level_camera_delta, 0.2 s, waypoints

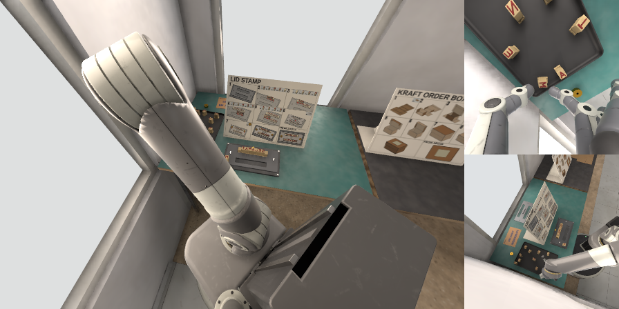R -257 609 543, 0 100 0, 59 0 -80, 28, tips 0 -27 176, 30 125 156, 0 24 178, -30 122 159. Base. Head -42 54. Camera 679, 0 81 59, 100 0 0

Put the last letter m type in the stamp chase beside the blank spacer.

R502514499500501500500t500500500i500500500m500500500r500504497 B500500500 E502500
